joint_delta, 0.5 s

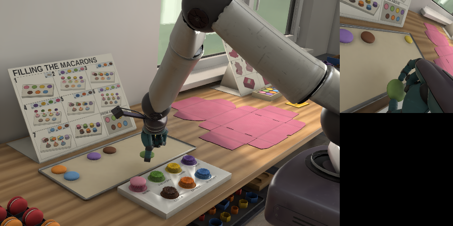R joints -29 58 -32 97 -27 13 90, 602 -34 53, 0 0 -100, 65 -76 0, 24, tips 17 20 106, 16 74 108, 7 45 65, -10 41 59, -22 41 53. Torso joints 730. Camera -111 797 599, 57 -74 -34, -77 -63 7

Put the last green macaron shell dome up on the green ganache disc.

R376505436619525435560485t500503499i500498499m500500500r500500500l501500500
